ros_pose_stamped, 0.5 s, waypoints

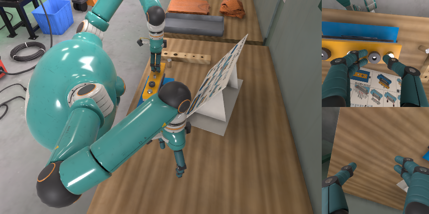R 285 -464 213, 0 -1 -100, -11 99 -1, 86, tips 0 -52 145, 12 51 147, -12 51 147. L 352 42 177, 1 1 -100, 39 92 2, 33, tips 0 25 145, 12 -25 147, -12 -25 147. Base. Camera 178 -807 784, 15 69 -71, 97 -23 -1
right_pose: {position: {x: 0.2851, y: -0.4638, z: 0.2132}, orientation: {x: -0.056, y: 0.998, z: -0.006, w: 0.000}}
right_gripper: {position: 0.0862}
right_thumb: {thumb_x: 0.0000, thumb_y: -0.0523, thumb_z: 0.1455}
right_index: {index_x: 0.0115, index_y: 0.0509, index_z: 0.1467}
right_middle: {middle_x: -0.0115, middle_y: 0.0510, middle_z: 0.1467}
left_pose: {position: {x: 0.3516, y: 0.0416, z: 0.1772}, orientation: {x: 0.198, y: 0.980, z: 0.008, w: 0.003}}
left_gripper: {position: 0.0334}
left_thumb: {thumb_x: 0.0000, thumb_y: 0.0254, thumb_z: 0.1451}
left_index: {index_x: 0.0115, index_y: -0.0252, index_z: 0.1467}
left_middle: {middle_x: -0.0115, middle_y: -0.0251, middle_z: 0.1469}
base: {forward: 0.0000, left: 0.0000, turn_left: 0.000}

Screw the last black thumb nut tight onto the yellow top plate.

right_pose: {position: {x: 0.2855, y: -0.4638, z: 0.2130}, orientation: {x: -0.056, y: 0.998, z: -0.006, w: 0.000}}
right_gripper: {position: 0.0866}
right_thumb: {thumb_x: 0.0000, thumb_y: -0.0525, thumb_z: 0.1454}
right_index: {index_x: 0.0115, index_y: 0.0513, index_z: 0.1467}
right_middle: {middle_x: -0.0115, middle_y: 0.0513, middle_z: 0.1467}
left_pose: {position: {x: 0.3511, y: 0.0415, z: 0.1760}, orientation: {x: 0.429, y: 0.903, z: 0.001, w: 0.000}}
left_gripper: {position: 0.0055}
left_thumb: {thumb_x: 0.0000, thumb_y: 0.0088, thumb_z: 0.1421}
left_index: {index_x: 0.0115, index_y: -0.0119, index_z: 0.1445}
left_middle: {middle_x: -0.0115, middle_y: -0.0124, middle_z: 0.1445}
base: {forward: 0.0000, left: -0.0001, turn_left: 0.000}
